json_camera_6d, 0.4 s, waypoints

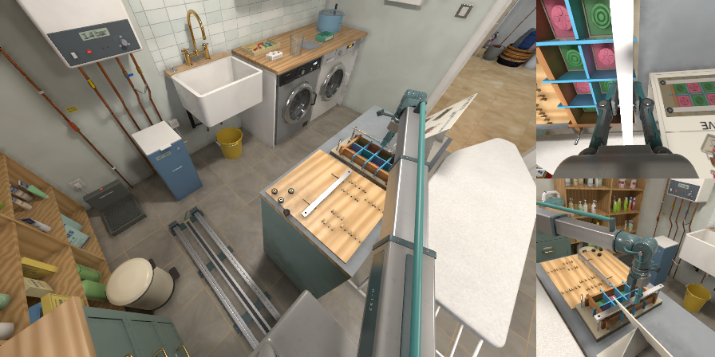R 587 -182 971, 0 61 79, 75 -52 40, 21. Base. Camera 1613, 0 -61 -79
{"arm": {"position": [0.587, -0.182, 0.971], "rotation": [-0.660, -0.598, 0.454, 0.751, -0.523, 0.403], "gripper": 0.021}, "base": [0.000, 0.000, 0.000]}

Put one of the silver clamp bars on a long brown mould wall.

{"arm": {"position": [0.587, -0.178, 0.975], "rotation": [-0.660, -0.598, 0.454, 0.751, -0.523, 0.404], "gripper": 0.000}, "base": [0.000, 0.000, 0.000]}
